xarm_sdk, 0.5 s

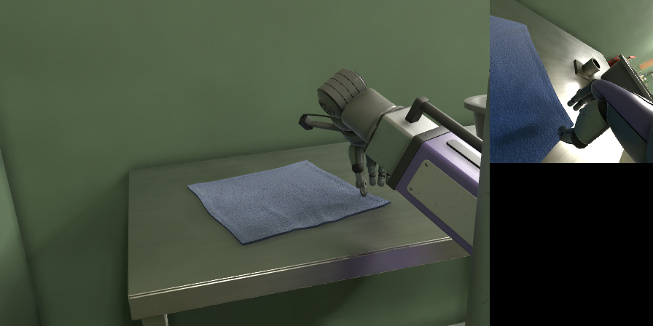R 319 423 39, -1 -10 -99, 100 -9 0, 42, tips 15 19 122, 21 76 123, 4 76 123, -12 77 120, -28 78 107. Camera -543 153 388, 80 52 -31, 53 -85 -6
arm.set_servo_cartesian([318.7, 423.3, 39.4, 179.9, 5.8, 84.8])
arm.set_gripper_position(383)
arm.move_thumb(15.1, 18.9, 121.9)
arm.move_index(21.1, 75.7, 123.0)
arm.move_middle(4.1, 76.1, 122.8)
arm.move_ring(-12.4, 76.7, 119.8)
arm.move_little(-27.7, 77.9, 106.8)

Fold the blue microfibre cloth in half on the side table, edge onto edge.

arm.set_servo_cartesian([313.8, 426.7, 27.7, 179.9, 5.8, 84.8])
arm.set_gripper_position(381)
arm.move_thumb(15.1, 19.0, 121.9)
arm.move_index(20.6, 75.3, 123.0)
arm.move_middle(4.1, 76.1, 122.0)
arm.move_ring(-12.5, 76.5, 119.8)
arm.move_little(-27.7, 78.0, 106.8)
